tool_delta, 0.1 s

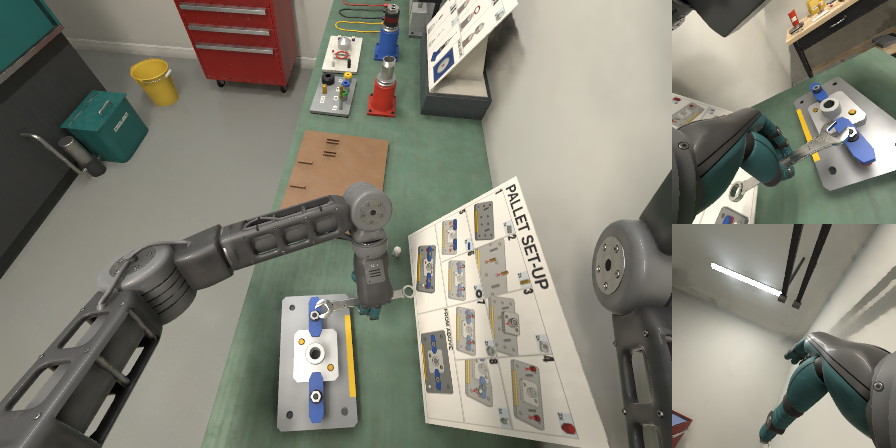R 199 -95 359, -13 37 92, 5 -92 38, 96, tips 15 -12 123, 21 106 124, 4 106 125, -13 107 122. L 57 600 160, -1 100 -2, -21 2 98, 12, tips 15 -32 124, 23 -59 126, 7 -60 125, -10 -43 56. Base. Head 6 60. Camera 1597, 0 87 50, 100 0 0

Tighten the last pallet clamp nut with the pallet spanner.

R500500500i500500500r500500500 L501508494500499482488t503475490i499513495m499509496r500500500 B500500500
